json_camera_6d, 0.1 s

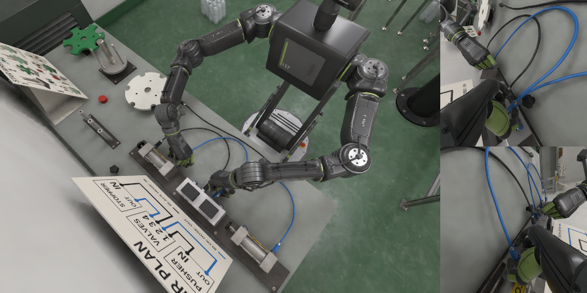R -171 69 899, -39 72 58, 85 52 -9, 17, tips 19 25 107, 17 69 108, 7 45 68, -10 42 59, -21 40 54. L 3 172 825, -13 77 63, 73 50 -47, 3, tips 18 -33 106, 18 -58 108, 7 -45 63, -10 -43 56, -22 -42 51. Base. Camera 885, -3 -39 -92
{"right": {"position": [-0.171, 0.069, 0.899], "rotation": [0.367, -0.460, 0.809, 0.847, 0.525, -0.086], "gripper": 0.017, "thumb": [0.019, 0.025, 0.107], "index": [0.017, 0.069, 0.108], "middle": [0.007, 0.045, 0.068], "ring": [-0.010, 0.042, 0.059], "little": [-0.021, 0.040, 0.054]}, "left": {"position": [0.003, 0.172, 0.825], "rotation": [0.673, -0.398, 0.624, 0.729, 0.500, -0.467], "gripper": 0.003, "thumb": [0.018, -0.033, 0.106], "index": [0.018, -0.058, 0.108], "middle": [0.007, -0.045, 0.063], "ring": [-0.010, -0.043, 0.056], "little": [-0.022, -0.042, 0.051]}, "base": [0.000, 0.000, 0.000]}

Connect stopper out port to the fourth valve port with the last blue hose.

{"right": {"position": [-0.171, 0.070, 0.899], "rotation": [0.367, -0.459, 0.809, 0.847, 0.525, -0.086], "gripper": 0.016, "thumb": [0.018, 0.026, 0.107], "index": [0.017, 0.068, 0.108], "middle": [0.007, 0.044, 0.073], "ring": [-0.010, 0.041, 0.064], "little": [-0.021, 0.039, 0.058]}, "left": {"position": [0.003, 0.172, 0.825], "rotation": [0.673, -0.399, 0.623, 0.729, 0.500, -0.467], "gripper": 0.000, "thumb": [0.019, -0.044, 0.101], "index": [0.020, -0.047, 0.101], "middle": [0.007, -0.045, 0.063], "ring": [-0.011, -0.044, 0.055], "little": [-0.021, -0.042, 0.051]}, "base": [0.000, 0.000, 0.000]}
